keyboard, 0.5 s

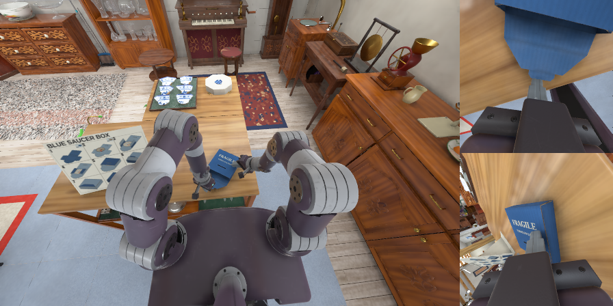R 27 768 435, -62 69 39, 58 73 -36, 0. L -124 785 295, 0 100 -1, 89 0 -46, 0. Base. Camera 815, 0 83 55, 100 0 0

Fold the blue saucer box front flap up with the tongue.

L> d3 r1 w6
